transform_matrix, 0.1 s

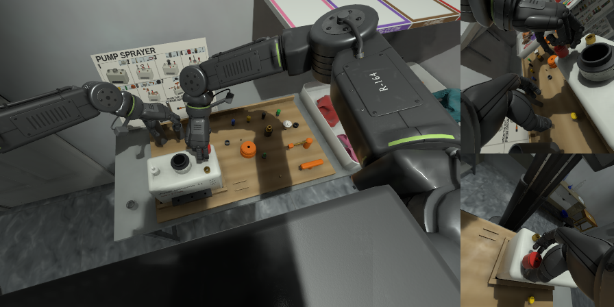R 415 -20 193, 10 -2 -99, -93 35 -10, 40, tips 13 13 105, 20 66 105, 5 66 106, -8 34 56, -18 33 50. L 512 88 192, 0 0 -100, -18 98 0, 49, tips 12 -8 104, 20 -69 105, 5 -70 105, -8 -34 55, -18 -33 50. Base. Head -15 61. Camera 119 -16 683, 46 -13 -88, -26 -97 0
right matrix: -0.353 -0.930 0.100 0.415 -0.935 0.353 -0.025 -0.020 -0.012 -0.102 -0.995 0.193; gripper: 0.040; thumb: 0.013 0.013 0.105; index: 0.020 0.066 0.105; middle: 0.005 0.066 0.106; ring: -0.008 0.034 0.056; little: -0.018 0.033 0.050
left matrix: -0.984 -0.179 0.000 0.512 -0.179 0.984 -0.002 0.088 0.001 -0.002 -1.000 0.192; gripper: 0.049; thumb: 0.012 -0.008 0.104; index: 0.020 -0.069 0.105; middle: 0.005 -0.070 0.105; ring: -0.008 -0.034 0.055; little: -0.018 -0.033 0.050
base: 0.000 0.000 0.000
head: -0.264 1.068

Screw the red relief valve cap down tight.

right matrix: 0.205 -0.971 0.122 0.416 -0.979 -0.203 0.024 -0.021 0.001 -0.125 -0.992 0.191; thumb: 0.013 0.012 0.105
left matrix: -0.984 -0.178 0.000 0.511 -0.178 0.984 -0.002 0.088 0.000 -0.002 -1.000 0.192; index: 0.020 -0.070 0.105; ring: -0.009 -0.034 0.055; little: -0.017 -0.033 0.049
